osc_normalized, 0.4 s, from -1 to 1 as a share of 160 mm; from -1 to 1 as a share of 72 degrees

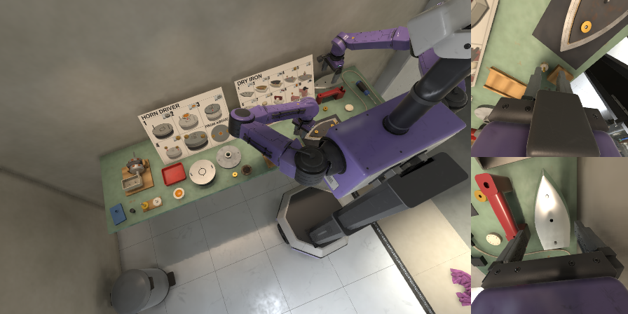R 591 -297 100, 0 0 -100, 100 -7 0, 94. L 347 38 84, 1 0 -100, -92 -39 -1, 33. Base. Camera -103 511 1108, 42 -11 -90, -42 -90 -9

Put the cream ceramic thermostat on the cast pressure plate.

[0.000, 0.000, 0.000, 0.000, 0.000, 0.000, -1.00, 0.011, 0.092, 0.003, -0.001, 0.001, 0.532, 0.30, 0.000, 0.000, 0.000]
